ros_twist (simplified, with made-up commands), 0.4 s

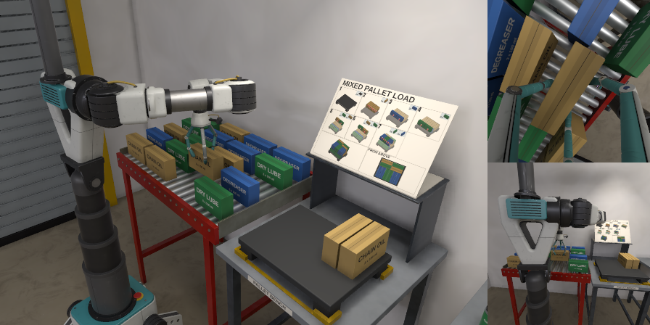R 474 -99 946, 2 -1 -100, -99 13 -2, 77, tips 0 -42 203, 41 22 199, -41 22 200. Base. Camera -514 -1198 1674, 67 59 -46, 66 -75 0

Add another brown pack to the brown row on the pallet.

twist: {linear: {x: -0.002, y: -0.001, z: 0.142}, angular: {x: 0.00, y: 0.00, z: 0.00}}
gripper: {position: 0.062}
thumb: {thumb_x: 0.000, thumb_y: 0.000, thumb_z: 0.000}
index: {index_x: 0.000, index_y: 0.000, index_z: 0.000}
middle: {middle_x: 0.000, middle_y: 0.000, middle_z: 0.000}
cmd_vel: {linear: {x: 0.000, y: 0.000}, angular: {z: 0.000}}
